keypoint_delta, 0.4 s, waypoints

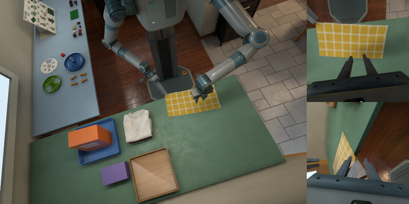R -113 1240 590, 51 62 -60, -40 79 47, 50. L 146 1117 457, 0 100 0, 95 0 32, 40. Base. Camera 1244, -15 91 38, 99 16 0

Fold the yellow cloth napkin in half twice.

R523500471501501500500501500 L500500500
